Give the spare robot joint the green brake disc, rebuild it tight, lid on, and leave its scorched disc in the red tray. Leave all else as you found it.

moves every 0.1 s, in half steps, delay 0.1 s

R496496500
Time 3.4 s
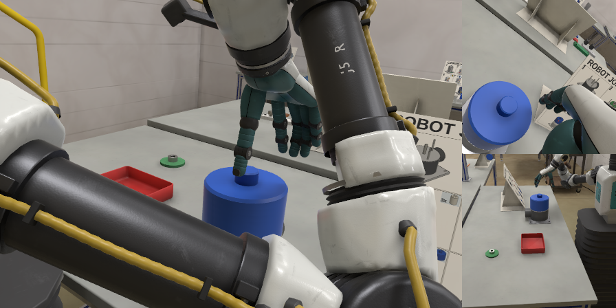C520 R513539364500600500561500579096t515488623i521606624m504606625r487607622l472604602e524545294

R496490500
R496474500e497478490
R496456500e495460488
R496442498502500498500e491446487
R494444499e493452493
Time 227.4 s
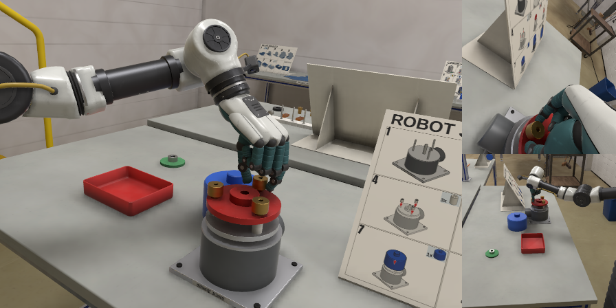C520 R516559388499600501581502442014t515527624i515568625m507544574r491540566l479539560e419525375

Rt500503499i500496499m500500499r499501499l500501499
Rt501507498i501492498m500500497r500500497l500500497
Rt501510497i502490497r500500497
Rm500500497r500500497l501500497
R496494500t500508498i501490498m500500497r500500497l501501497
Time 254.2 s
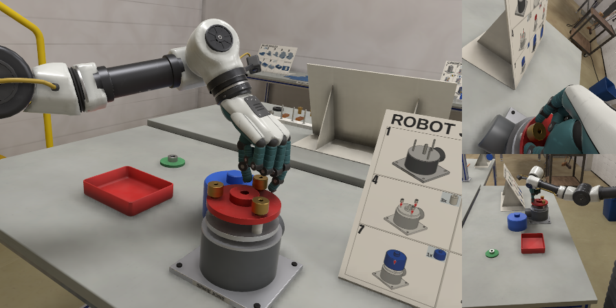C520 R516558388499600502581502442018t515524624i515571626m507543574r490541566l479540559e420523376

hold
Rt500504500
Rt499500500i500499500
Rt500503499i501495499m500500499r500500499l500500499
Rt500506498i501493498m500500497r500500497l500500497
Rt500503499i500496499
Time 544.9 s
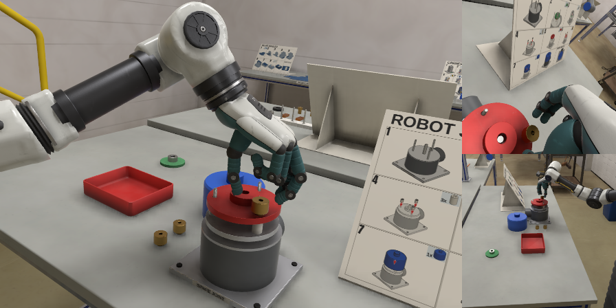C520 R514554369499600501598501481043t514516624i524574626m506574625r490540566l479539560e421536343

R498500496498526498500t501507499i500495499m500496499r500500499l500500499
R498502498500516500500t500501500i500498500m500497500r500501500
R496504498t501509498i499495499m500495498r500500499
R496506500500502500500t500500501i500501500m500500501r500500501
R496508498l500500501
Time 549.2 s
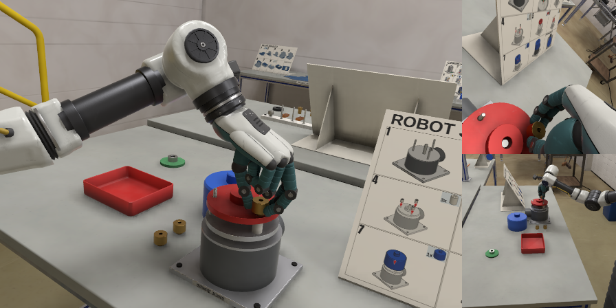C520 R515559368499600500594501466015t515533624i524563625m506563625r490543556l478542551e419538349

hold
hold
R498494496500492500500
R498494496500484500500
R498494496500480500500
R496494498500482498500
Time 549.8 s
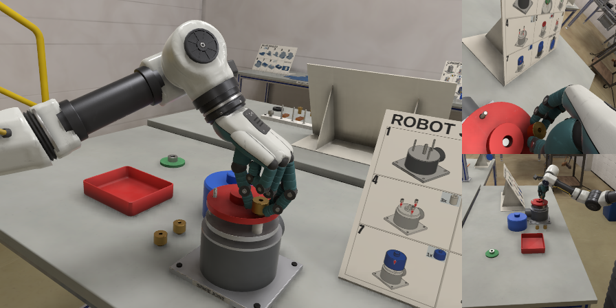C520 R514559369499600500596501471014t515533623i523563625m504562624r490543556l478542551e419538347

R496494498500488498500
hold
Rt503536482m501482492r500501499
Rt502529487i498485495m501486494
Rt501528488i498486495
R498494500500496500500t501527488
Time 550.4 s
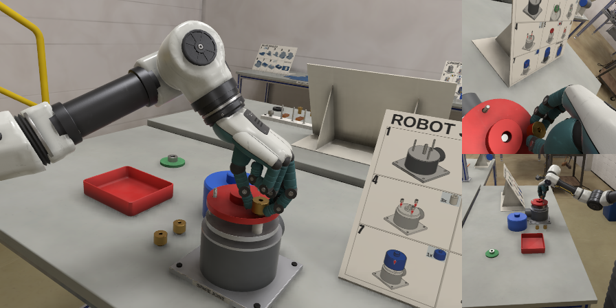C520 R514559368500600500598500480014t517534623i524563625m504562625r490544556l478542551e419539343

R498496500500488500500
R498496500500482500500m501487494
R496496500500480500500t501532485i497484494m501485492
R496496500500484500500t501535482i497482493m501483491
Rt500538479i497480492m500481490
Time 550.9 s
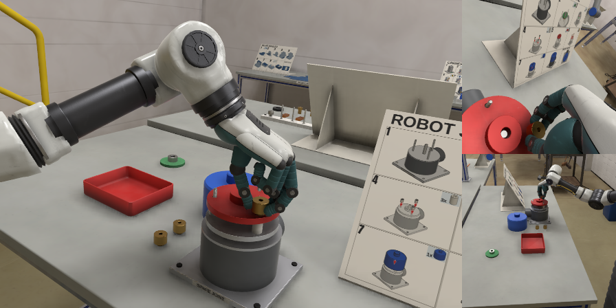C520 R514559368500600500600500491014t518534623i523563625m505561625r490544556l478542551e419539340

hold
hold
Rt500537480
R498494498500498500500t499531485i497484494m504484492l500500499
R498496498500492500500t498530486m504485492
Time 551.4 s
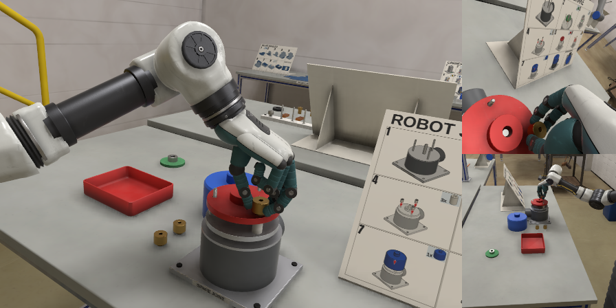C520 R514559369500600500600500493012t517535623i524562625m502560624r490544556l478542551e419539339

R498496498500484500500t497528487i498485494m503486493
R498496502502480500500t496533484i498483493m500485492l501500500
R498496502502480500500t496536481i497481492m500483491
R498496502500486500500t496538480i496480492m500482491
hold
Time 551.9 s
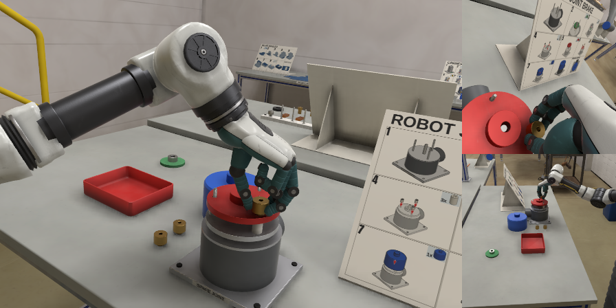C520 R514559368500600500600500505013t520534623i525563625m506561624r490544556l478542550e419538336

Rt494538480m499483491
hold
hold
R498496502500490500500
R498496500500482500500t494537480m502482490
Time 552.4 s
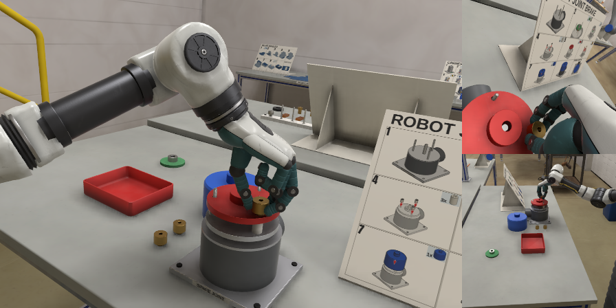C520 R514559368500600500600500507012t519534623i524563625m503560624r490544556l478542550e419537335

R498496500502478500500
R498496502502480500500
R496496504500484500500t491537479m500484491
hold
hold
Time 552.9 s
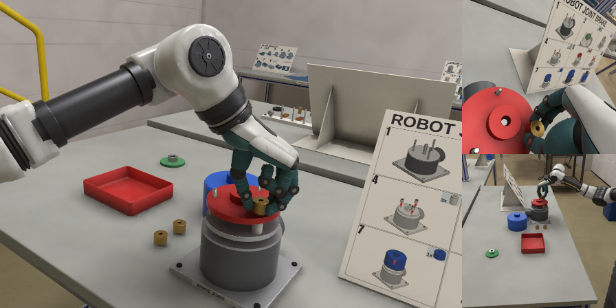C520 R514559368499600500598501520013t522534623i524564625m506560624r490544556l478542550e420536332

hold
R497496506502490500500
R497496506502482500500
R497496506502478500500
R497496506500478498500
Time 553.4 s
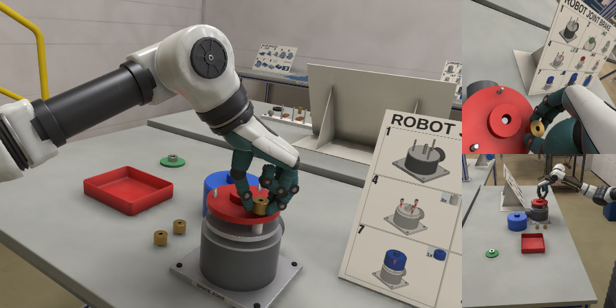C520 R514559368499600500597501526013t521534623i524564625m506560624r490544556l478542550e420535331

R497496506500484498500
hold
hold
R497496506502488500500
R497496506502482500500t490537479m499484492
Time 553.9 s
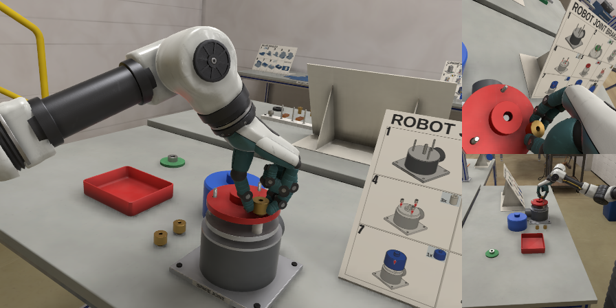C520 R514559368500600499594500534013t520534623i524563625m506561624r490544556l478542550e420534329

R497496506500478500500
R498496504500480500500t496537480i497483493m499481491
R500496498500486500500t505536482i497487494m499478489
Rt513534484i497490496
R501494494t517533485i497493496
